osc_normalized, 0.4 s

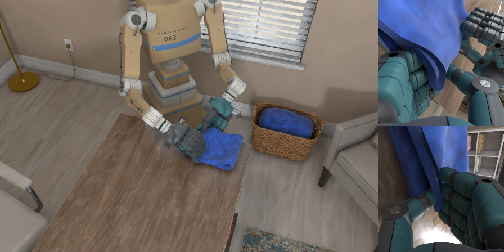R 810 -236 832, 66 54 -53, 44 28 85, 0, tips 0 -18 180, 43 6 183, 14 6 183, -14 6 183, -43 6 183. L 704 -135 830, 27 -77 -58, 19 -55 81, 0, tips 0 16 180, 43 -9 184, 14 -9 184, -14 -9 184, -43 -9 184. Camera 1728 -751 2145, -61 31 -73, 45 89 0

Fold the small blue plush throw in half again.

[0.000, 0.000, 0.000, 0.000, 0.000, 0.000, 1.00, 0.000, 0.000, 0.000, 0.000, 0.000, 0.000, 0.000, 0.000, 0.000, 0.000, 0.000, 0.000, 0.000, 0.000, 0.000, 0.006, -0.018, 0.026, 0.000, 0.000, 0.000, 0.81, 0.000, 0.221, 0.075, 0.000, -0.152, 0.025, 0.000, -0.152, 0.025, 0.000, -0.152, 0.025, 0.000, -0.152, 0.025]
